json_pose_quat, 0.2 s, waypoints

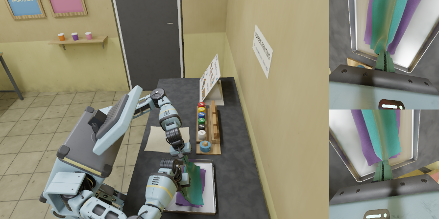R 540 -99 82, 28 0 -96, 96 0 28, 3. L 540 107 84, 28 0 -96, -96 0 -28, 3. Base. Camera 617 -815 1112, -15 80 -58, 99 12 -9
{"right": {"position": [0.540, -0.099, 0.082], "rotation": [0.100, 0.700, 0.700, 0.102], "gripper": 0.003}, "left": {"position": [0.540, 0.107, 0.084], "rotation": [0.101, -0.700, 0.700, -0.099], "gripper": 0.003}, "base": [0.000, 0.000, 0.000]}

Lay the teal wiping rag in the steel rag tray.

{"right": {"position": [0.529, -0.098, 0.069], "rotation": [0.109, 0.698, 0.699, 0.111], "gripper": 0.001}, "left": {"position": [0.528, 0.110, 0.074], "rotation": [0.110, -0.699, 0.699, -0.108], "gripper": 0.001}}
